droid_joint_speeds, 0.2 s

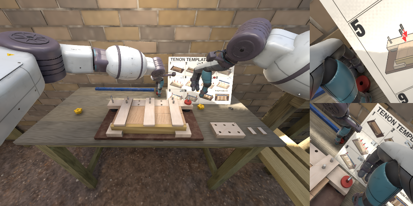R joints 123 51 -70 116 70 -80 44, 734 -130 170, 0 0 -100, 94 34 0, 40, tips 21 28 153, 30 88 154, 6 88 155. L joints 138 28 -112 83 66 -60 75, 943 86 20, 0 0 -100, -99 -14 0, 53, tips 22 -21 153, 30 -95 155, 6 -95 154. Torso joints 282. Camera 263 13 425, 79 12 -60, 15 -99 0

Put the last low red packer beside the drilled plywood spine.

[0.00, 0.00, 0.00, 0.00, 0.00, 0.00, 0.00, 0.67, 0.000, 0.000, 0.000, 0.000, 0.000, 0.000, 0.000, 0.000, 0.000, 0.00, 0.00, 0.00, 0.00, 0.00, 0.00, 0.00, 0.61, -0.001, -0.022, 0.000, 0.000, 0.028, 0.000, 0.000, 0.023, 0.001, 0.000]
